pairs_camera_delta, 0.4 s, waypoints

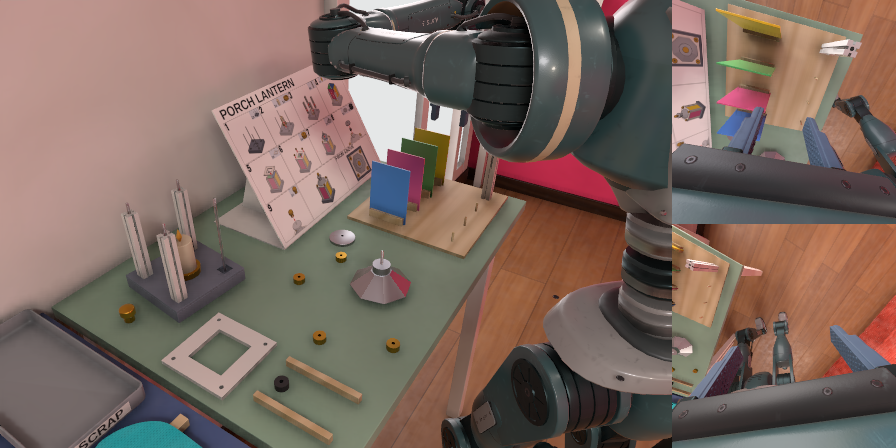R 581 -314 885, 0 83 55, 99 -8 12, 110. L 229 -217 1045, 0 84 55, 84 30 -46, 51. Base. Camera 614, 0 -83 -55

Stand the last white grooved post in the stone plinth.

R: position x=+0 y=+0 z=+0 | L: position x=+72 y=-2 z=+33 rotation rx=+0.3 ry=+0.1 rz=+0.0 | base forward=+0 left=+0 turn_left=+0.0
